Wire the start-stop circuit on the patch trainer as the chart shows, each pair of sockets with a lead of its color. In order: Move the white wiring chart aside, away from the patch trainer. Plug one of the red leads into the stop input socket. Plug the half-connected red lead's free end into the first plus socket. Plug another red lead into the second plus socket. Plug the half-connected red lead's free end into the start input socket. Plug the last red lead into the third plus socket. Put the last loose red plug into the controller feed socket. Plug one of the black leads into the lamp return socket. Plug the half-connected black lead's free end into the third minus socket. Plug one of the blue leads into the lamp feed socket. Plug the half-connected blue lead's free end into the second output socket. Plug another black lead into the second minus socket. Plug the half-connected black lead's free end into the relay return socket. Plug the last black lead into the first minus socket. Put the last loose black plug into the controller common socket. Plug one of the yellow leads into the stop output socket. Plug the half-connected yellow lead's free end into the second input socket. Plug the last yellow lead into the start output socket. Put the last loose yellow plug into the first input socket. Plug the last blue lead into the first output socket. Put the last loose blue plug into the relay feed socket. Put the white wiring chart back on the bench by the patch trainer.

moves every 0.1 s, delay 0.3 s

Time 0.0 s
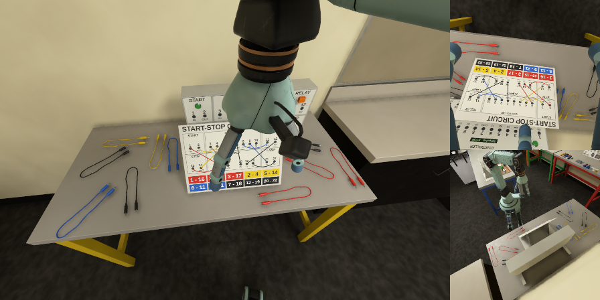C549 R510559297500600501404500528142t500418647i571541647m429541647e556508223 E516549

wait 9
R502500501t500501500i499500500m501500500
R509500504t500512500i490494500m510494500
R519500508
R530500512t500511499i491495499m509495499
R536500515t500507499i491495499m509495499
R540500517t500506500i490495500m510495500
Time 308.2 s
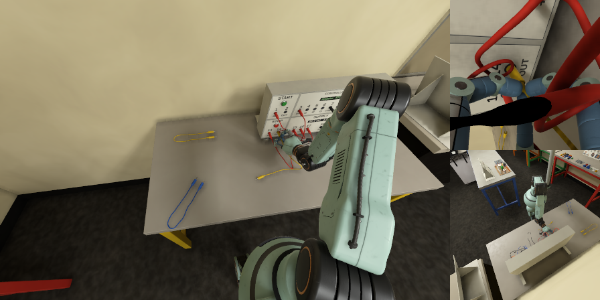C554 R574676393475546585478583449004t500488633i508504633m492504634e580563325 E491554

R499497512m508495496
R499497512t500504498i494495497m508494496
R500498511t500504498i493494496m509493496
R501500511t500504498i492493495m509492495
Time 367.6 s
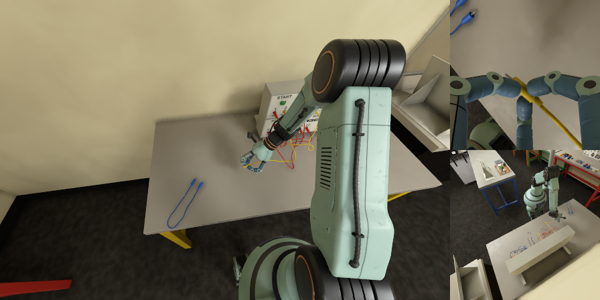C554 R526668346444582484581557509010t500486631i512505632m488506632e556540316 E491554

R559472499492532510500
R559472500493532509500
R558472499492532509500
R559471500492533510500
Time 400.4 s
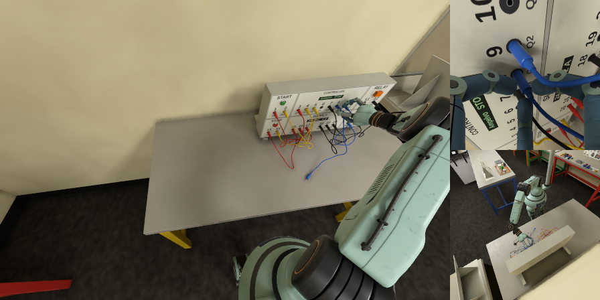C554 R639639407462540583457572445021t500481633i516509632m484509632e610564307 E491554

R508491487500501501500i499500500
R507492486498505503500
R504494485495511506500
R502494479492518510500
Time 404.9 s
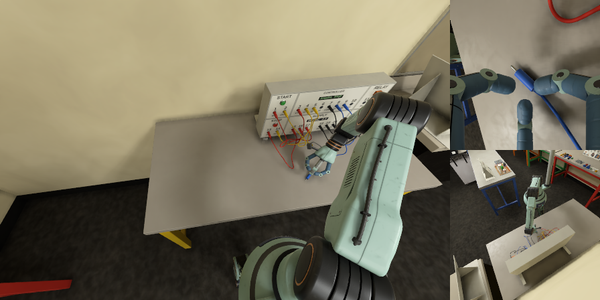C554 R604685344460582459557558559023t500480632i517510632m483510633e595571321 E491554

R497503496
R497504496i501501501m500501500
R498505498
hold
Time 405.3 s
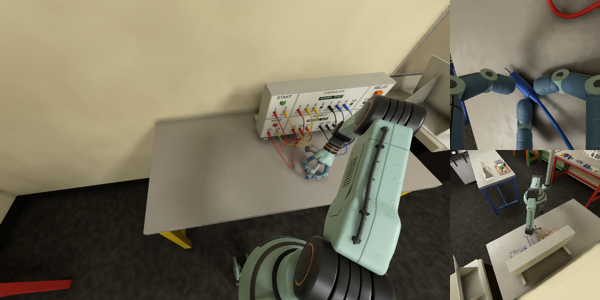C554 R604689344461582459557557559023t500480632i517509632m483509632e596573322 E491554

Rm499503501
Ri501503502
Rm499504502
hold
R498504499499501501500i501503502
Rt500505500i497500501m504500501
R498505499499501501500i496499501
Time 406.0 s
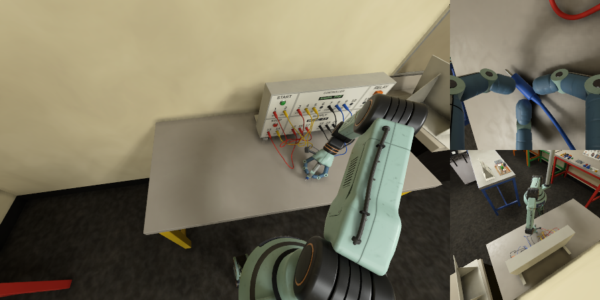C554 R603689343461583460558556559022t500480632i517508632m483508632e595572322 E491554

Rt500505500m504499500
Rt500504500i495499500m505499500
Rt500504500i495499500
Rt500499500i495499500m504500500
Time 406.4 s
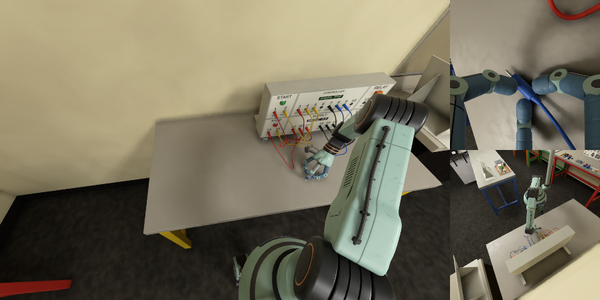C554 R603689343461583460558556559018t500483632i515507632m484507632e595572322 E491554

Rt500499500i499501500m501501500
Rt500501499i497500498m504500498
Rt500503498i496500497m505500497
R499502499t500503499
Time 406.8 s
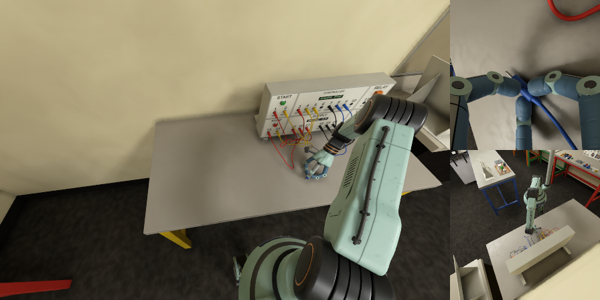C554 R603690343460582460558557558011t500486632i512505633m487505632e596572322 E491554

R499500499
R499497500
R500495501i495499497
R502491501
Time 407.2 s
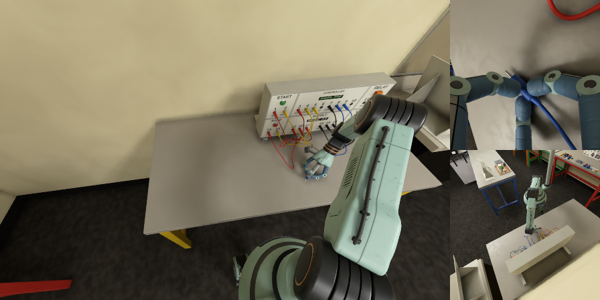C554 R603690343460582460558557558010t500486631i512505632m487505632e596572322 E491554

R502489502
R502487502
R502487502t500499501
R502491501
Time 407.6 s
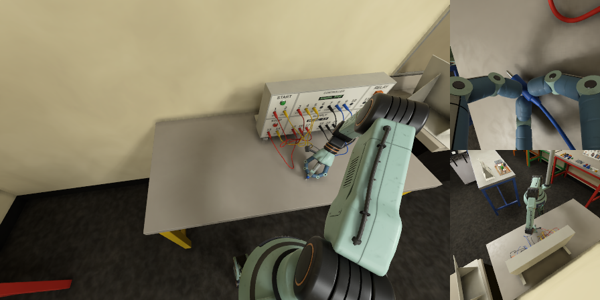C554 R603687343460582459558557558010t500488631i512505632m488505632e595571321 E491554

Ri494500497
hold
hold
Rt500501499i495499498
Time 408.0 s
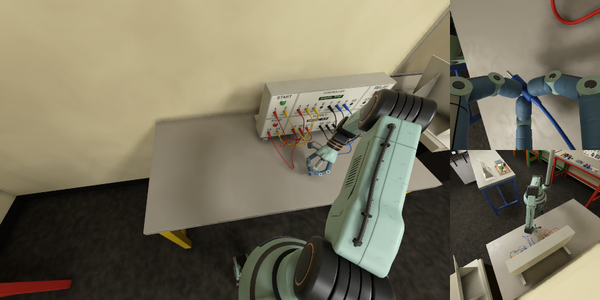C554 R604682344460582460558557558010t500487631i512505632m488505632e595568320 E491554

R500495500500502500500t500502499i494498497m506498497
R501483500501506500500t500502498i494498496
R508471502502512500500
R521463506504518501500m507498496
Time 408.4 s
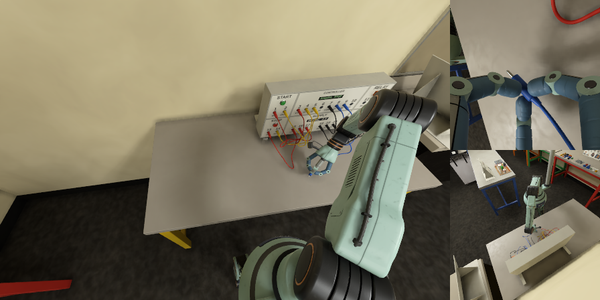C554 R604682344460582459558557558010t500487632i512505632m488506632e595568320 E491554

R534461510505524501500
R544465512506529501500t500500501i493499496
R549469514506532502500
R548473514507533502500
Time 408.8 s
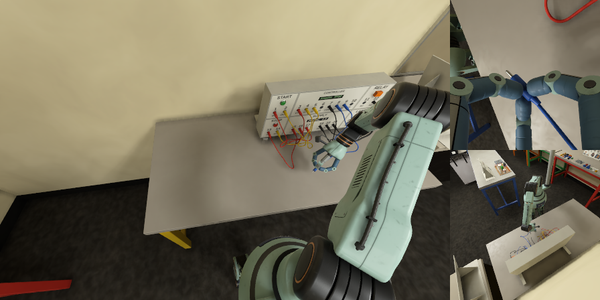C554 R608671346454583470567555549009t500489630i512504632m488505632e598560315 E491554

R547475514507534501500
R545477513507534501500
R544477513507534501500
R544477513507534501500
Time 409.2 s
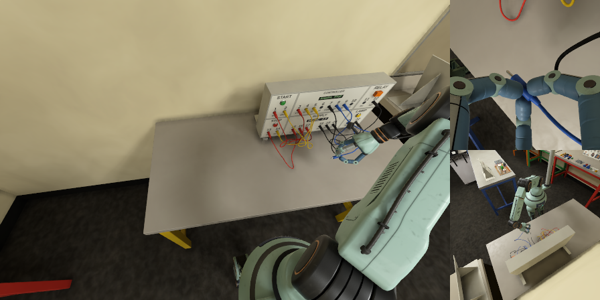C554 R628657352445584502582554519009t500489630i512504632m488505632e608556304 E491554

R544477514507535501500
R543477514507534501500
R545476517507535500500
R545477521507535500500
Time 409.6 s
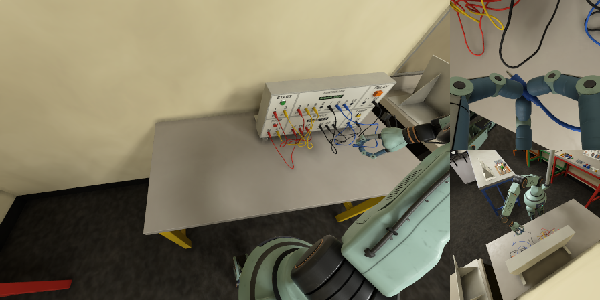C554 R648647359454581536581555481009t500489630i512504632m488505632e614553295 E491554

R542481530507534500500i492500495
R534488542507531500500m507499495
R523497552506528500500
R508506555504522500500m508499495
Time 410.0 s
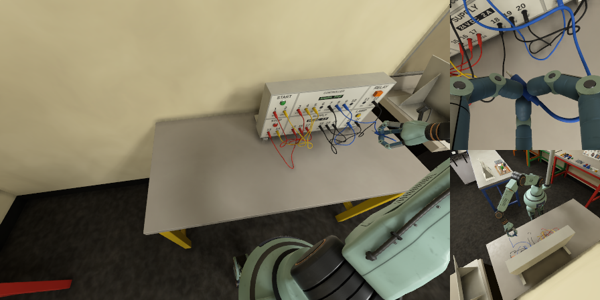C554 R668637367478575562562560449009t500489630i512504632m488505632e615549290 E491554

R498512553503515500500
R493513547502508499500
R493512538501504499500
R493510531
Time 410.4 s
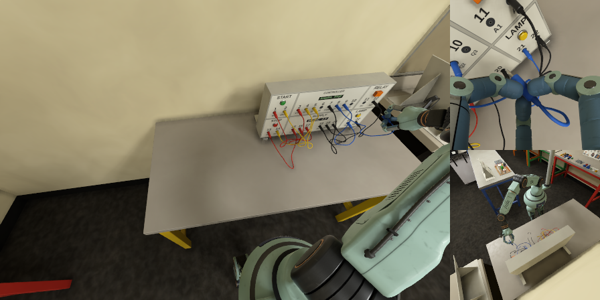C554 R679634387504570571538565434009t500489630i512505632m487505632e613553296 E491554

R495507521501501499500
R497504510
hold
hold
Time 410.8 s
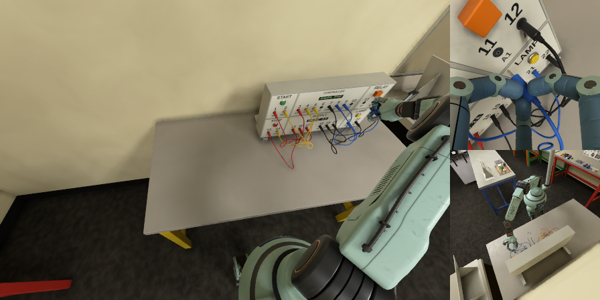C554 R677639404510569572532566432009t500489631i512505632m487505632e611562305 E491554

hold
R501501505497500500500m508500495
R503501509494501499500
R502501510t500499501
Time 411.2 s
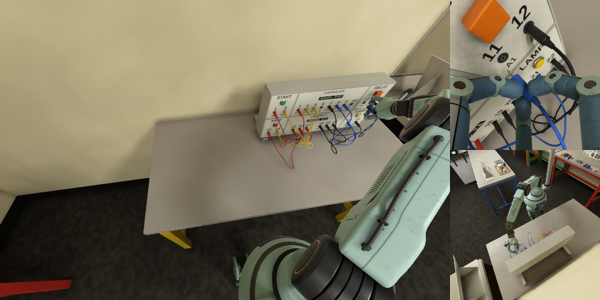C554 R677640407511568572532566433009t500489631i512505632m487505632e611564307 E491554

R500500508
R499501506
R499501505
R499500505
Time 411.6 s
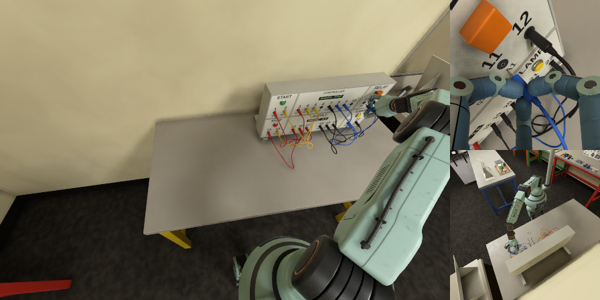C554 R677640409512572569532563429009t500489631i512505632m487505632e611568309 E491554

R499500505501500500500
R499500503506498501500
R500500502512496502500
R500499501515495502500t500502499i494497496m507498497
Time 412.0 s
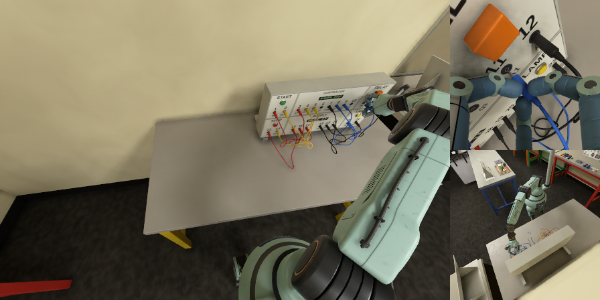C554 R677640412512572569532563429010t500488631i512505632m487505632e610570310 E491554

R500499501515495502500
R500499502516495502500
R500500502515496502500
R501500501510497502500
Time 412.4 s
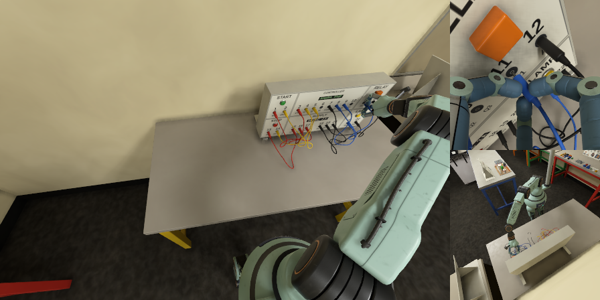C554 R677640413508562578534572440010t500488631i512506632m487506632e612571308 E491554

R500500501
hold
hold
hold
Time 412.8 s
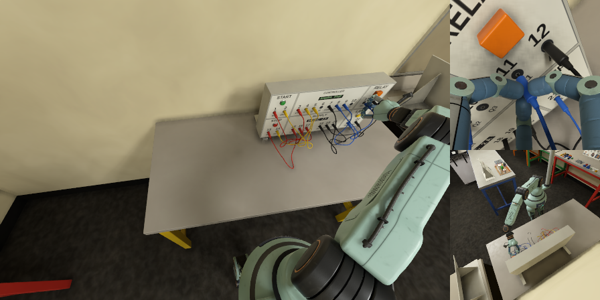C554 R677640413502546589534583456009t500490630i512505632m488505632e616574306 E491554

hold
hold
R499501502t500501499i491497495m508497495
R499501503t500505496i486494490m513494490
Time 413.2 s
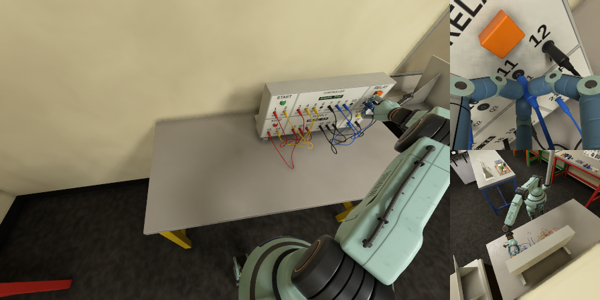C554 R677639413501545589534584457009t500490630i512505632m488505632e616575306 E491554

R499501506t500508493i482492486m517492486
R498501508t500507495
R498501505t500503498i487495491m513495491
R499500501t500497502i495500497m505499497
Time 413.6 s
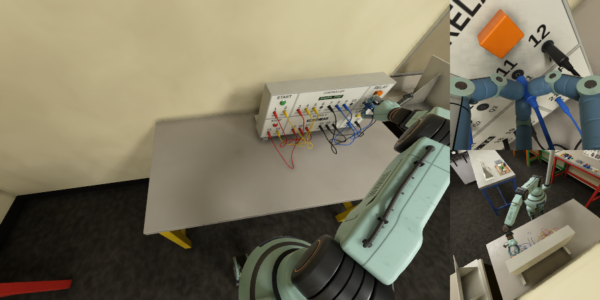C554 R677640414501545589534584457007t500491629i512504632m487505632e616575306 E491554

R499500500t500492505i502504501m499503501
R500501498t500491505i503505501m498504501
R501502493t500494503i503505501
R503503488t500505501i500501501m500501501
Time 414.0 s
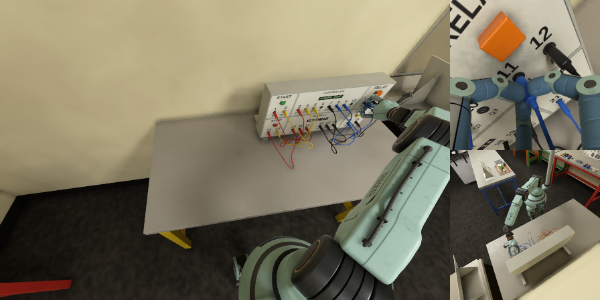C554 R677640415501545589534584457007t500491628i512504632m487505631e616576307 E491554

R503504490t500506500i500500501
R502504495t500506500i500499500m500499500
Rt500501499i499499499m501499499
Rt500504497i494497497m506497497
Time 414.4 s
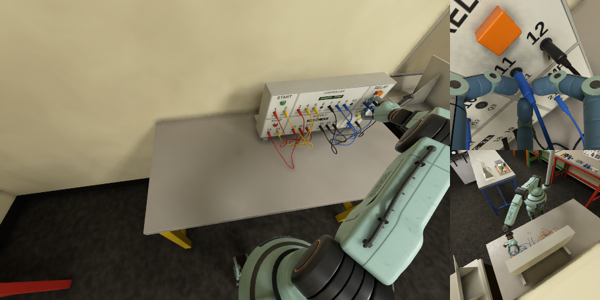C554 R677640412501545589534584457017t500484633i514509633m486508633e616574305 E491554

R501501500i494497497
R500500501m504498498
R499499505t500504498m502499499
R499498508
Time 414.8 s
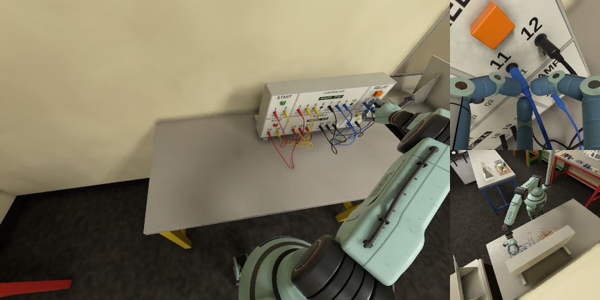C554 R677641411501545589535584457011t500488633i513507632m487507632e617574305 E491554

R499498509t500503499i498498499m503498499
R498499509i498498499m503498499
R497499510
R497499510t500501500
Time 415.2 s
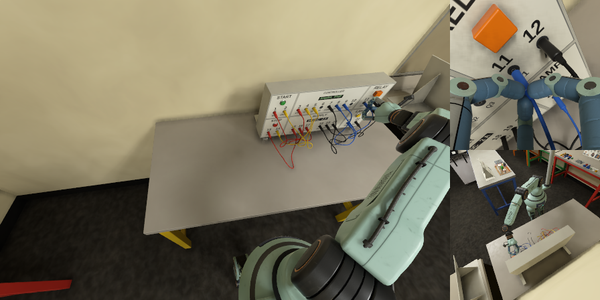C554 R677640412501545589534584457006t500491631i510506631m490507631e617575306 E491554

R497500510
R497502509
R497502507
R497501505
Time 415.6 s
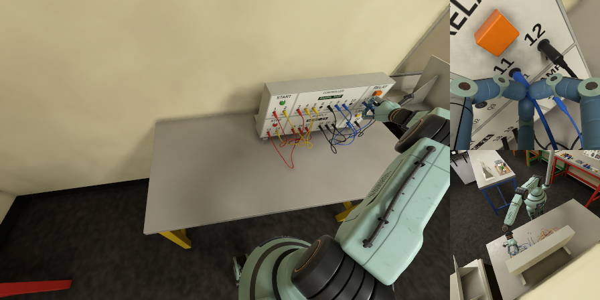C554 R677640413501545589534584457006t500493631i510508630m490508630e616575307 E491554

hold
R498501506
hold
hold
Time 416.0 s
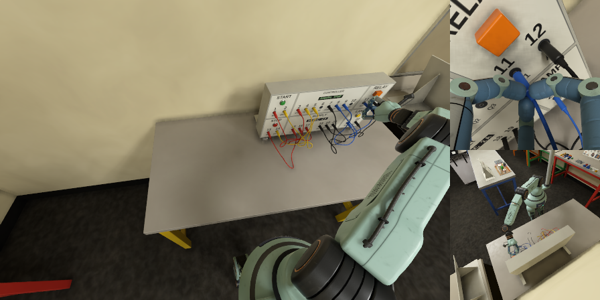C554 R677640413501545589534584457006t500492631i510507630m490508630e616574306 E491554

R498502505
R499502504
R499502506
R498501508
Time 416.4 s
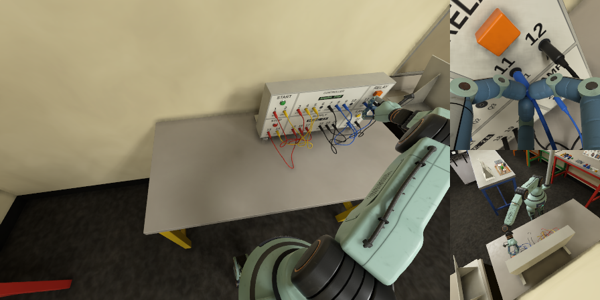C554 R677640413501545589534584457006t500492631i510507630m490508630e616574306 E491554

R497499510
R497499510
R498500510
R499502510
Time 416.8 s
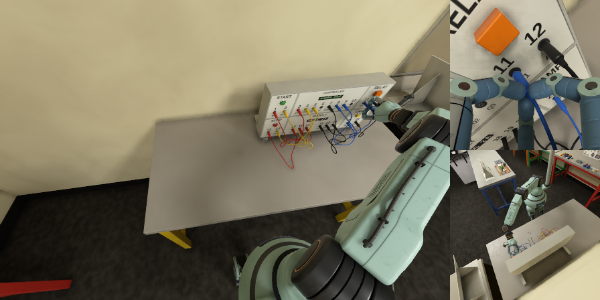C554 R677640413501545589534584457006t500492631i510507631m490507630e617575306 E491554

R498503509
R497504509
R495504509
R494502509
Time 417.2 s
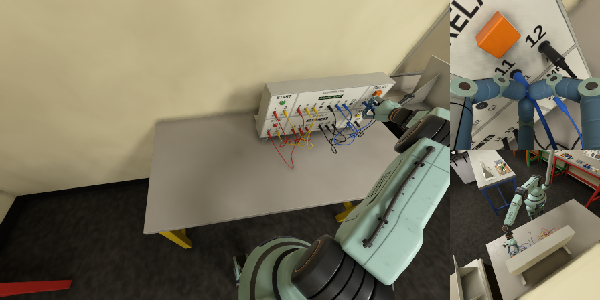C554 R678639413501545589534584457006t500492631i510507630m489508629e617575307 E491554

hold
R497502509
R498501506
R498501504
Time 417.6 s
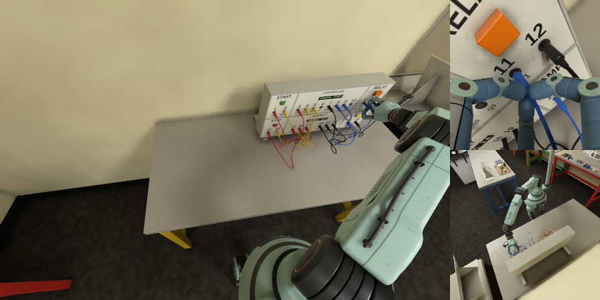C554 R677640413501545589534584457006t500492631i510508630m489508630e616575307 E491554

hold
hold
R499501504
R499502503
